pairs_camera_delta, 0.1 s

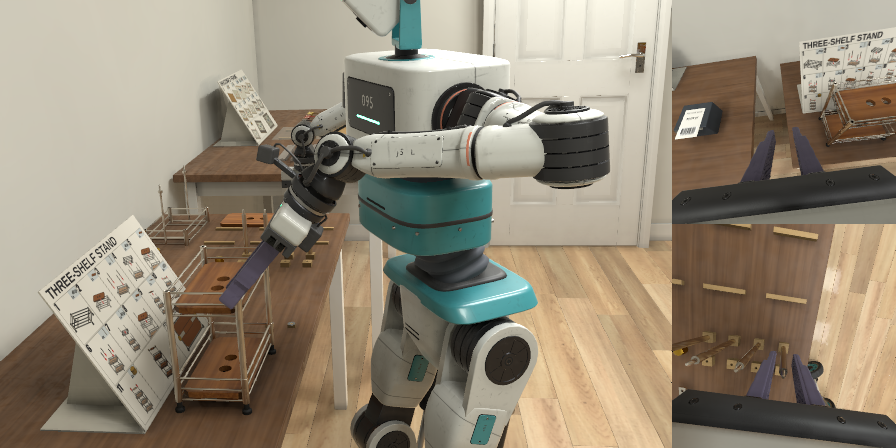R -73 9 2051, 4 95 31, 99 -1 -12, 29. L -149 99 1092, -61 73 30, 10 -31 95, 32. Base. Camera 729, -4 -95 -31

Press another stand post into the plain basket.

R: position x=+1 y=+8 z=+3 rotation rx=+0.0 ry=+0.0 rz=+0.1 | L: position x=+0 y=+0 z=+0 | base forward=+0 left=+0 turn_left=+0.0
